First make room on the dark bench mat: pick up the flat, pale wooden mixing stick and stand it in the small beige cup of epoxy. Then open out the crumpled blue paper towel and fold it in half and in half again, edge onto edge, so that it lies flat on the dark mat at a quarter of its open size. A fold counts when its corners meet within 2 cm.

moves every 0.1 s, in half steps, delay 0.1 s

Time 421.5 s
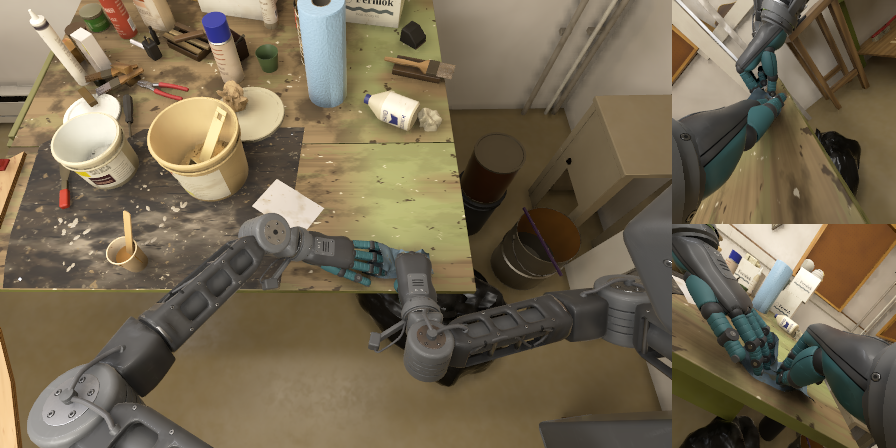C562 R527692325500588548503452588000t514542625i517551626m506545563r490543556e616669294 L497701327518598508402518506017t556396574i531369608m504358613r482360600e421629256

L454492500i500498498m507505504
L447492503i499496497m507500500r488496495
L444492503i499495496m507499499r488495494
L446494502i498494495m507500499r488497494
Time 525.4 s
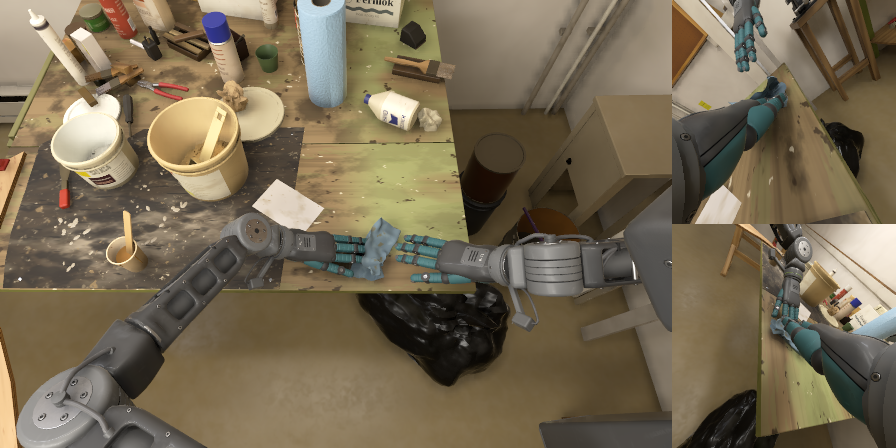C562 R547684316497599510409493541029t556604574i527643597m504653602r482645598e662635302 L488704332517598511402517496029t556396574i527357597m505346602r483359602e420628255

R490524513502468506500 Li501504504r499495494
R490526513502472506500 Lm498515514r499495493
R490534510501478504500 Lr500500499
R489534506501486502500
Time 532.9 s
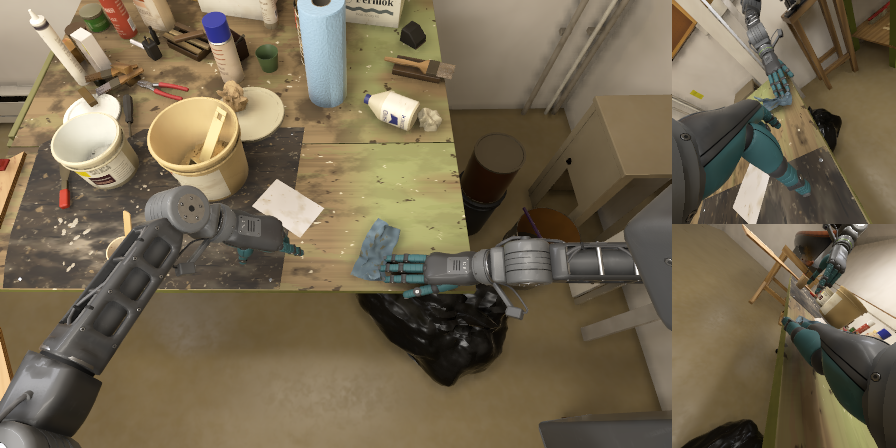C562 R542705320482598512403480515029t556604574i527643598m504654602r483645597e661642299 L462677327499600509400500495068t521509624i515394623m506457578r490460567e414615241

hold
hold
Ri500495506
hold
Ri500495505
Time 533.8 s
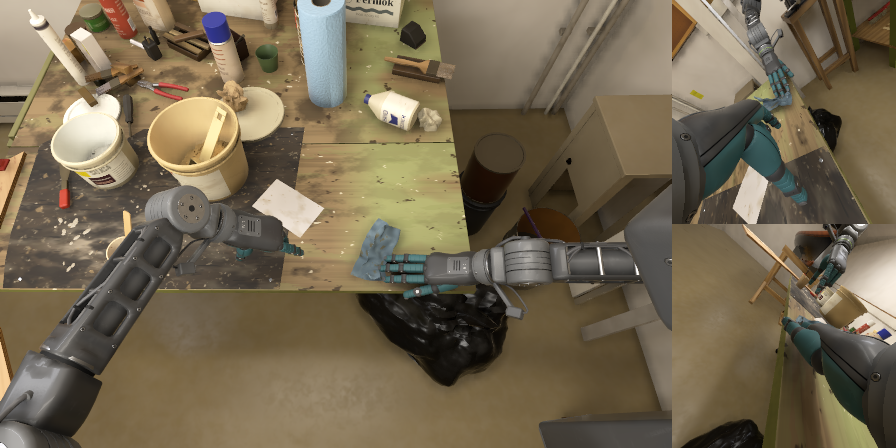C562 R542705320482598512403481515029t556604574i527643597m504654601r483645597e661642298 L463677327499600509400500495070t515511623i515396624m506456574r490460566e414615241

L537500492499498473500t500493500
L547502489500498467500t500488500i500511500
L554502488499500463500t500488500i500511500
L556502487499500463500t500494501i500506501
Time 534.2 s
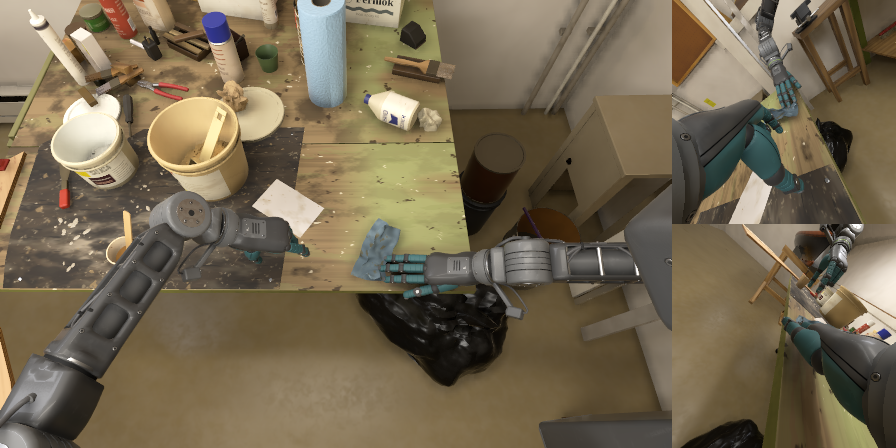C562 R542705320482598512403481515029t556604574i527643597m504654601r483645597e661642298 L471677326518598508402519493049t515498624i515410625m506456574r490460566e414616240

L555500490499500463500t500487500i500513500m500500497r500499498e502510506
Ri500496504 L557502489499498463500m500501500r500499500e502508506
L555502490499498463500i500510499m500500501r500500501
L554508488497498464500t500491500i500505500
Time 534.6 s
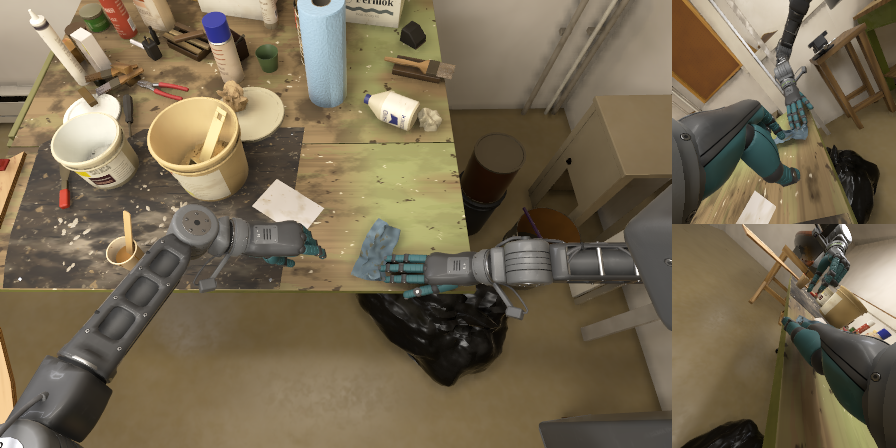C562 R542705320482598512403481515029t556604574i527643597m504654601r483645597e661642298 L481677324539592508409540493031t515486625i515423626m506456573r490459565e414618241

Rm502475521 L551518491498500468500t500492500i500505500
L549530492499500473500t500498500
Ri499496504 L546540494502500476500t500500499i500501500e511542514
L540544496502500480500t500494499i500507499m500500499r500500499e514548515
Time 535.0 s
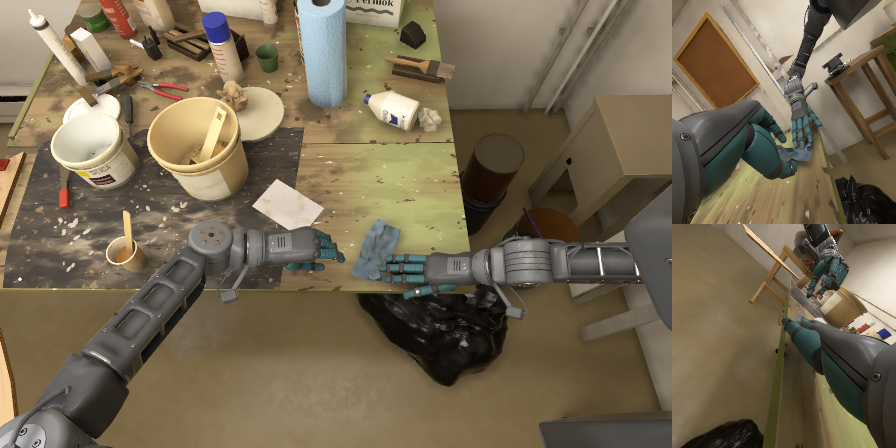C562 R542705320482598512403481515030t556604574i527643597m504654601r483645597e661642298 L492679323558581507420559491019t515477624i515429625m506456574r490460566e415623243

Rm502474521 L528534496501500489500t499500500i500501500m500501500e511538507
Ri500496505 L516520498501500494500t501492499i501509498m500500499e507524502
Lt500501500i499500500m500500501
Li499498501r500500501
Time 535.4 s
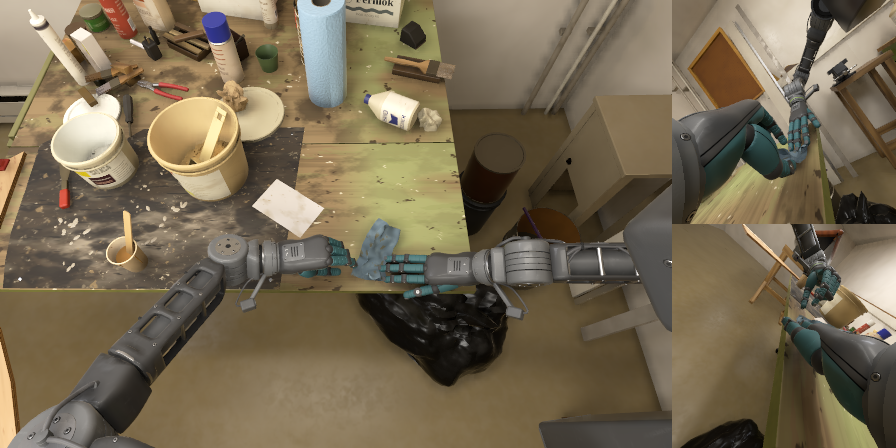C562 R542705320482598512403481515029t556604574i526643597m504654601r483645597e661642298 L498686322566575507426566492012t515473624i516435624m506457574r490460566e418631245

Rm502473521 Lt500503501
Li500498500
Rm502473521
hold
Ri500497504
Rm502473522
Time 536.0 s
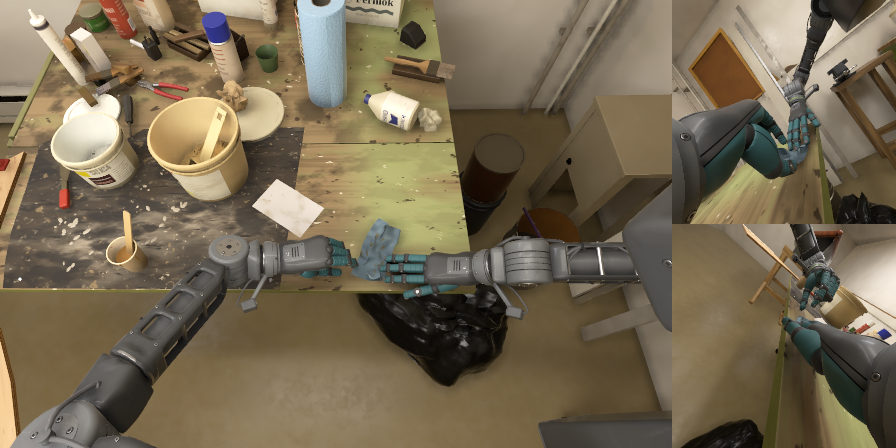C562 R542705320482598512403480515029t556604574i527643597m504654601r483645597e661642299 L498686322566575508426566492017t515476624i515431625m506457575r490460566e418631245

Ri500497503
hold
hold
Ri500497502
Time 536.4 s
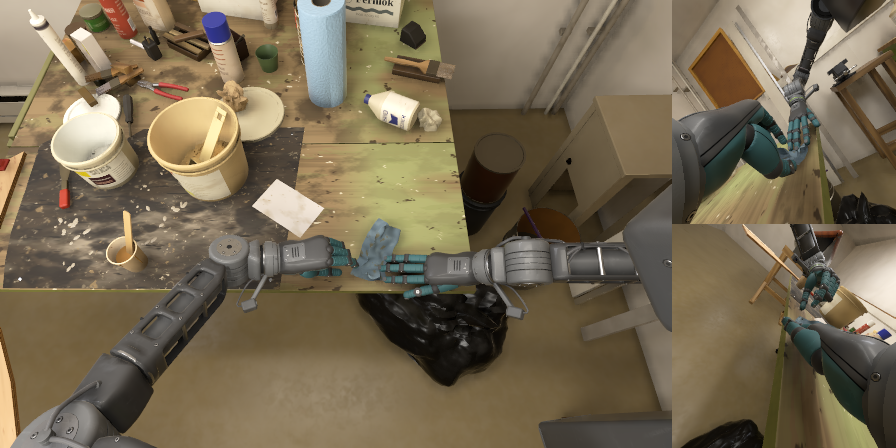C562 R542705320482598512403480515029t556604574i527643598m504653602r483645597e661642299 L498686322566575507426566492017t515476624i515431625m506457575r490460566e418631245

Ri500498501
Ri500498501m503473521
Ri500498500
hold
Ri500498499
hold
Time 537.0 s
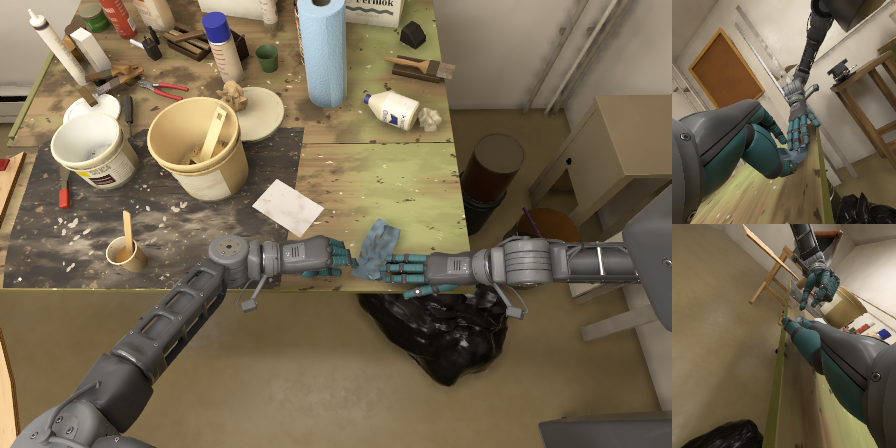C562 R542705320482598512403480515029t556604574i527642597m504654602r483645597e661642298 L498686322566575507426566492017t515476624i515431625m506457575r490460566e418631245

Ri500497502
L504502495500494500500
Ri500498503 L508504491500486500500e495502474
Rm502472522 L515506486500476500500e492504458
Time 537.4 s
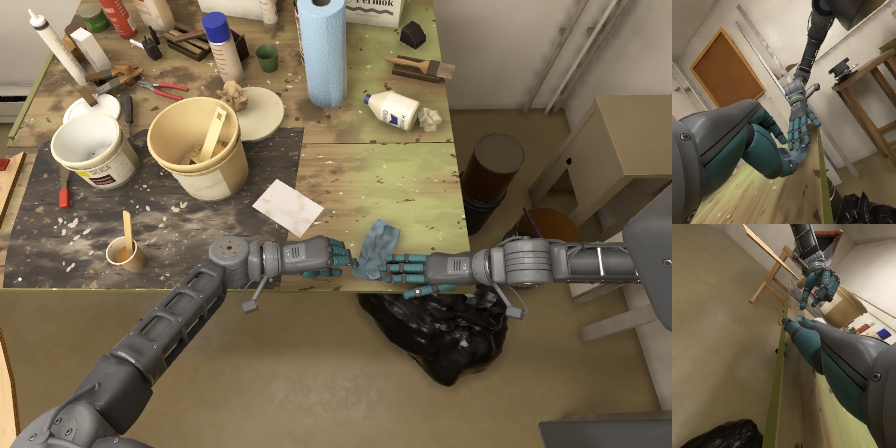C562 R542705320482598513403481515028t556604574i527641597m505654601r483645597e662642298 L499686322566575509426566490017t515476624i515431625m506457575r490460566e417630245

Ri500498503 L519506485500470497500e493508449
Ri500499502 L521506484500466497500e494510444
L519506482500466500500e497514441
Ri500500502 L519506482500466500500e501516443
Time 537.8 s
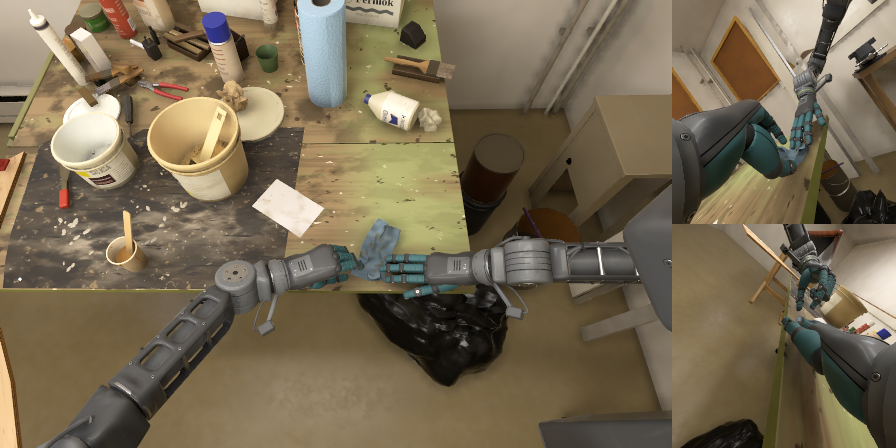C562 R542705320482598512403480515029t556604574i527642597m504654601r483645597e661642298 L502687320563574522430567475017t515476624i515431625m506457575r490460566e416632236

Ri499499502 L520506487500470500500e503518449
Ri499498502 L519508492500478500500e508522468
Ri499499501 L521510501
L519508505502496499500
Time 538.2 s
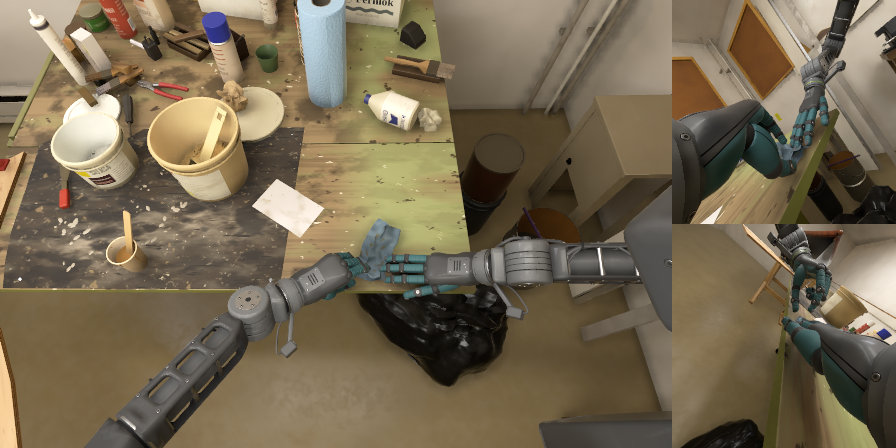C562 R542705320482598512403481515029t556604574i527643597m504654601r483645597e661642298 L505688319558575533435566463017t515476624i515431625m506457575r490460566e417635226

Ri499499502 L517508509
Ri499499501m503471522 L515506506e508522504
L514504505e508520504
L514502502e507516502
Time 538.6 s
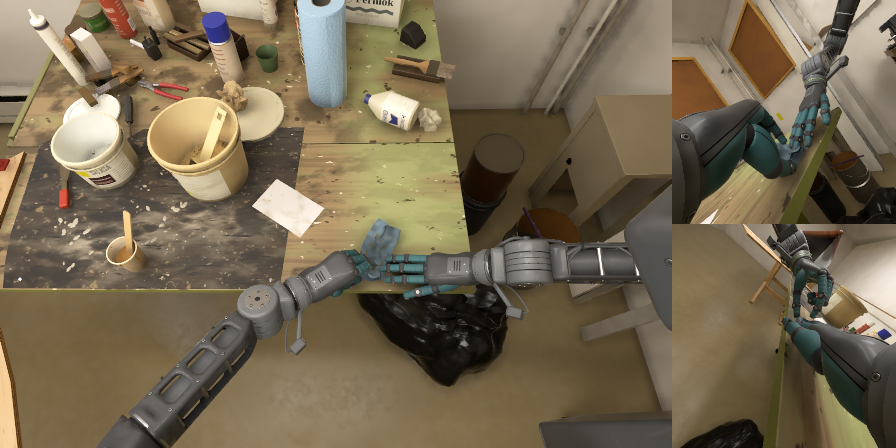C562 R542705320482598513403480515029t556604574i527643597m504654601r483645597e661642298 L508689321558574534436567463017t515476624i515431625m506457575r490460566e418640227

Ri499500501 L514500505e506514505
L514502505e506514505
Rm503471523 L514502505e506514505
Ri499500500 L512502503e505512504
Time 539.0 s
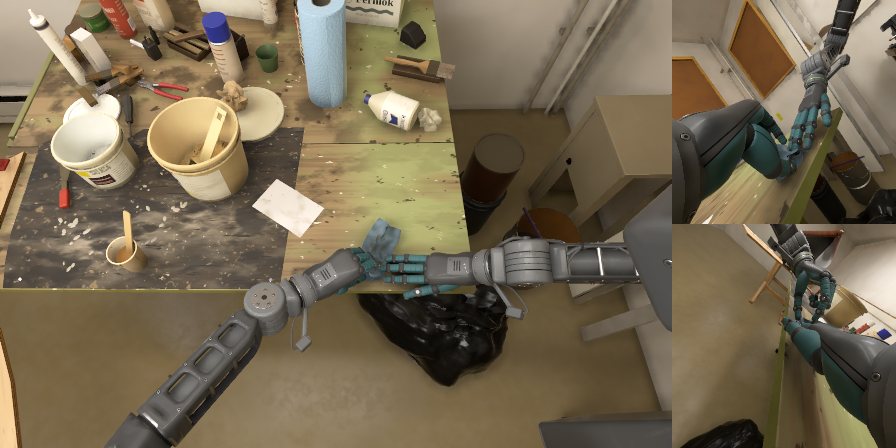C562 R542705320482598513403481515030t556604574i527644597m504654601r483645597e661642298 L511689322558574534436567463016t515476624i515431625m506457575r490460566e420643228

Ri500501499 L511502504e507514502
Ri499500500 L508502501e506512501
Ri500501498 L504502499e503506500
Le500502500
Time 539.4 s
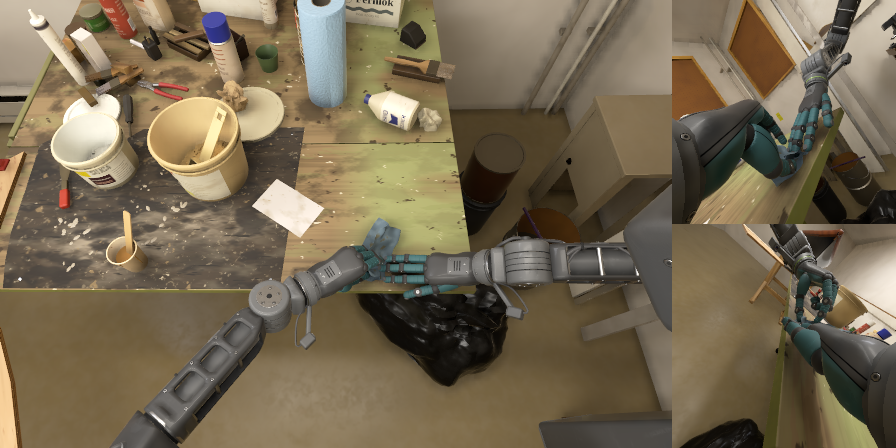C562 R543705320483598513403481515030t556604574i527644596m504655600r483645597e661642298 L512689323558574534436567463016t515475624i515431625m506457575r490460566e421645228

Ri500499500
Ri500499501 Lt499501500
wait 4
L500502497t499500500
Ri500499501 Lt500495499i500504499m500500499r500500499e504506495
L498504497t501489498i501510498m500500497r500500497
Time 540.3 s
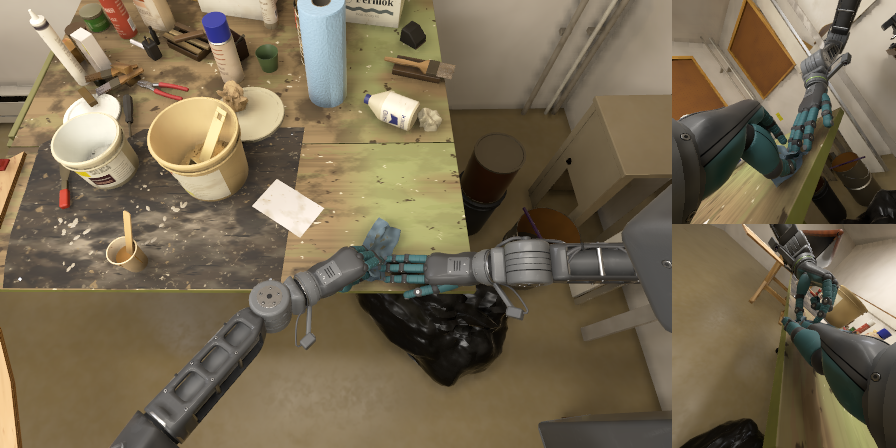C562 R543705320483598513403481515030t556604574i527644596m504655600r483645597e661642298 L512689323558574534436567463016t515475624i515431625m506457575r490460566e421646228

L499504496t501488497i501511497e505510491
R512528496495500484500 Lt502486496i502514496m500500497r500500497e504508492
L501504494t499502502i499498502m500500502r500500502
L499504496
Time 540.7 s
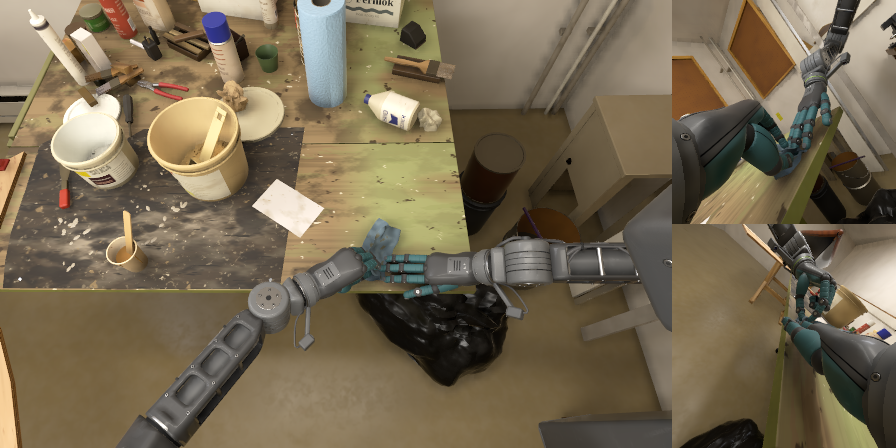C562 R543705320482598513403481515030t556604574i527644596m504655600r483645597e662642298 L512690323558574534436567463000t516462621i517443622m506457572r490460563e422647226

Ri501499502 L499504496t499505503i499495503
L498504497t500499501i500502501
Rm503470524 L498504497t500495500i500504500
Ri501500500 L498504494i500505500e504506492
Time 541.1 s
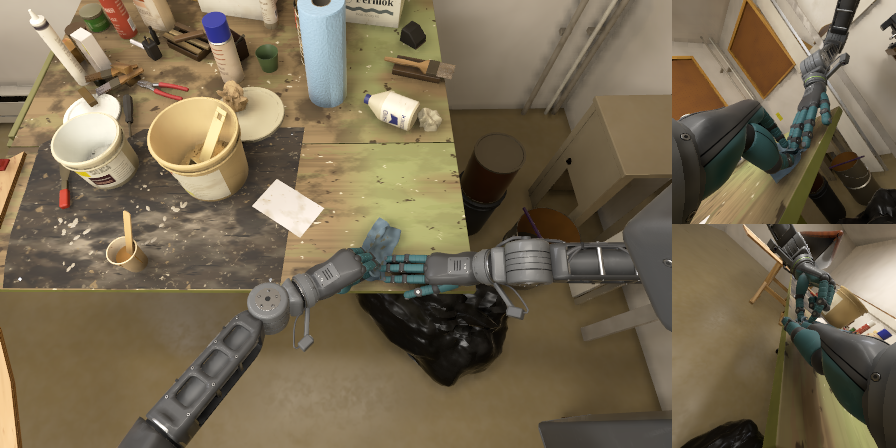C562 R543705320482598512403480514030t556604574i527644597m504655600r483645597e662642298 L511690322558574534436567463002t515466624i516440626m506457574r490460566e422647226

L499502496t500495499i501505499e505510491
L498504494t501490496i502510496m500500497r500500498
R509526495i500498502 Lt500497500i501504500m500500501r500501500
Lm500500501r500500501
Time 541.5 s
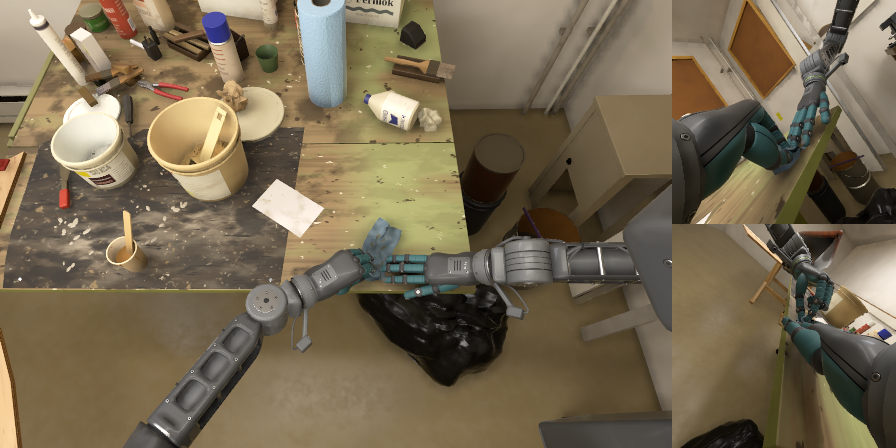C562 R543705320482598512403480514031t556604574i527644596m504655600r483645597e662642298 L510691322558574534436567463000t515460623i517446624m506457573r490460566e423648224

Lt500498499i500502499m500500501r500500501
Lt501488496i502512495m500500497r500499498
Lt502480492i503519491r500500497
Ri499498502m503470523 L500502497m500500497r500500497
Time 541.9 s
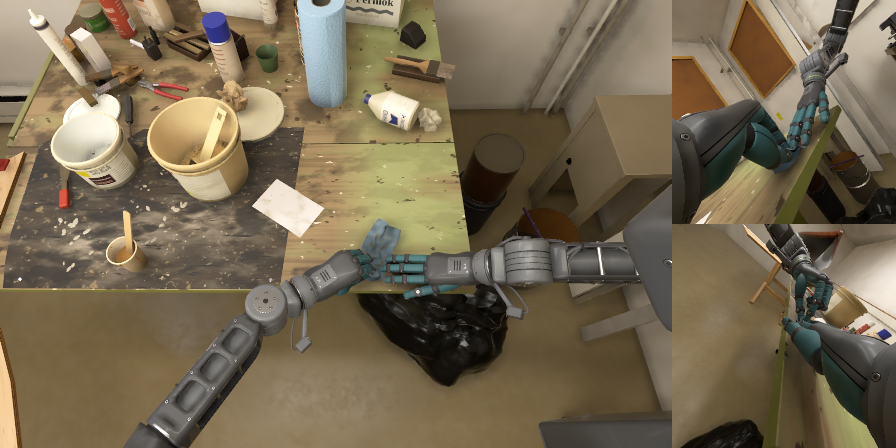C562 R543705320482598512403480514030t556604574i527644597m504654601r483645597e662642298 L510691322558574534436567463000t515459624i517446625m506457573r490460565e423648224

Lm500500497r500500497
Lm500500497r500500497
Lm500500497r500500497
Lm500500497r500499497
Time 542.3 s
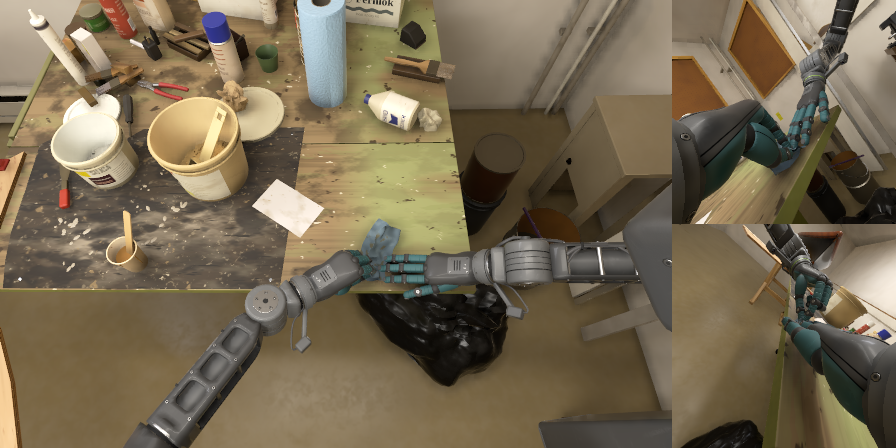C562 R542705320482598512403480514029t556604574i527643597m504654601r483645597e662642298 L510691322558574534436567463000t517458623i519446625m506457569r490459561e423649224

Lm500500497r500499497
Lm500500497r500499497
Lm500500497r500499498
Ri499499501 Lm500499498
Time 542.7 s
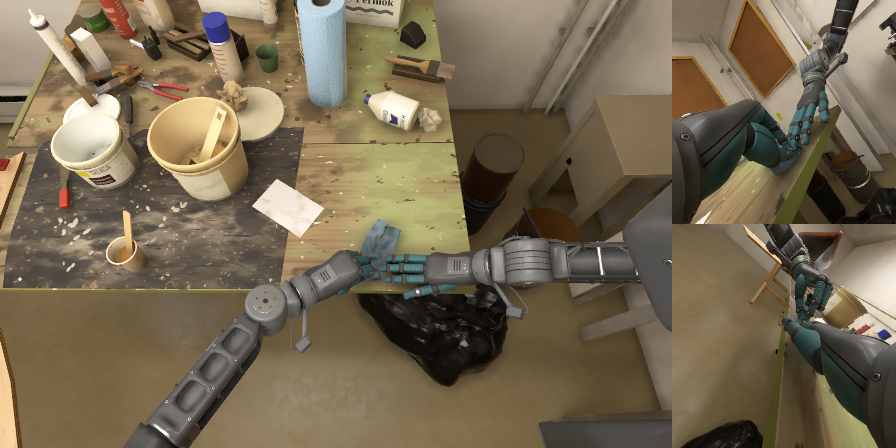C562 R542705320482598513403480514029t556604574i527643597m504654601r483645597e662642298 L510691322558574534436567463000t516457623i519446625m506457565r490458558e423649224

Rm504471523 Lr500499499
Lm500499499r500499499
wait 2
Ri499499501 L499500498
L496500498
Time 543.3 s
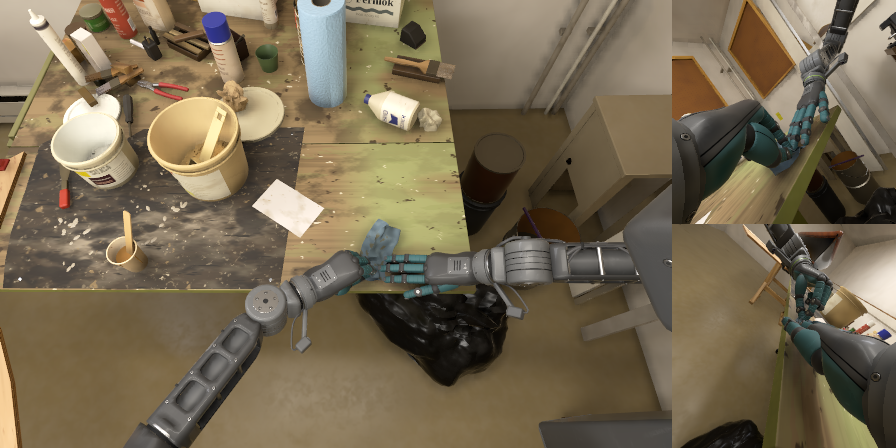C562 R542705320482598512403480514030t556604574i527643597m504654601r483645597e662642298 L510691322558574534436567463000t516457623i519446625m506455563r490457556e423648224

L494500499
L494500499
L493500501
L490498500i501520491
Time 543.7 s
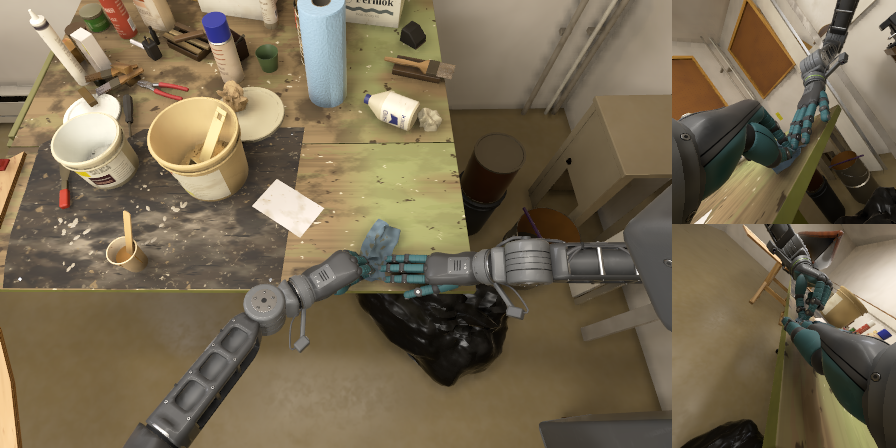C562 R543705320482598512403480514030t556604574i526643596m504655601r483645597e661642298 L509691322558574534436567463000t516457623i519446625m506455563r490457556e423648224

Ri500499502 L490498500
L490496500
hold
Ri500499501 L492498499
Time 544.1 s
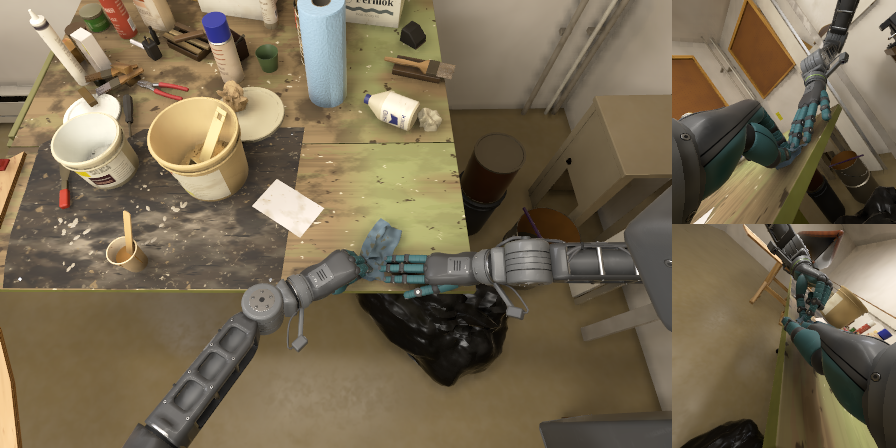C562 R543705320482598512403481514030t556604574i526644597m505655600r483645597e661642299 L508691322558574534436567463000t513457623i516445626m506455563r490457556e422648224

Ri501500500r499499500
R512526496
L497496500
hold
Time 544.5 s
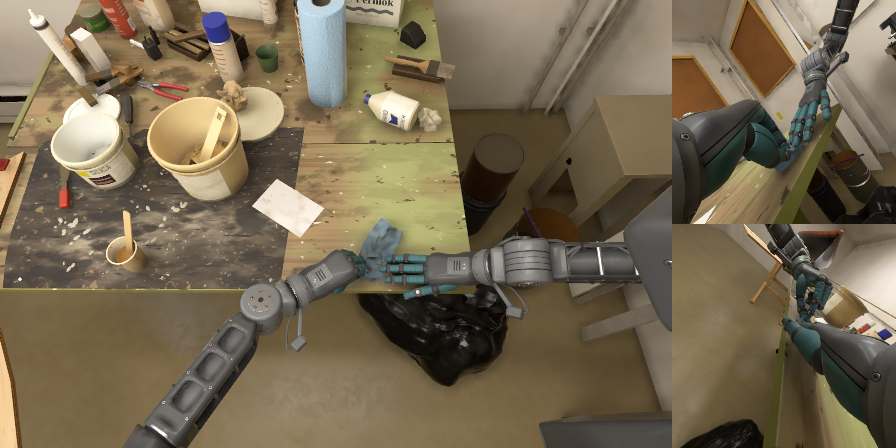C562 R542705320482598512403481514031t556604574i527644596m505655600r482645597e661642299 L508691322558574534436567463000t513458624i516446625m506455563r490457556e422648224

Rm502469524
Rr500500501
hold
Ri500500499
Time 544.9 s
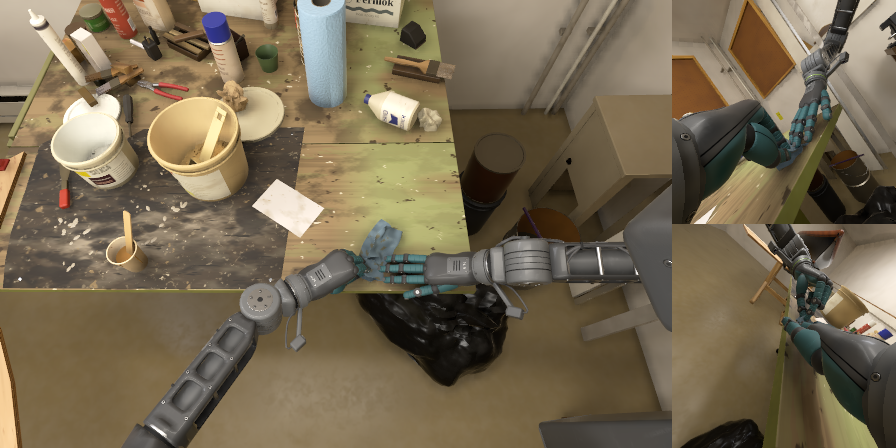C562 R542705320483598512403481514030t556604574i527644596m505655600r482645597e661642299 L508691322558574534436567463000t513458624i516446625m506455563r490457556e422648224

Ri500498501
Ri500499501
Ri499499502
Rm502470524
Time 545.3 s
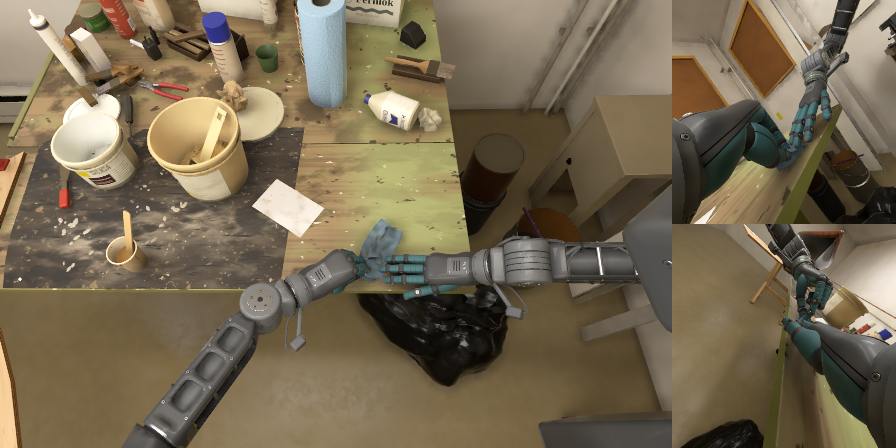C562 R542705320482598512403481514030t556604574i527644596m505655600r482645597e661642299 L508691323558574534436567463000t512459624i516446625m506455563r490457556e422648224

Lt505481492
Ri500499500
Ri500499501
Ri500499501
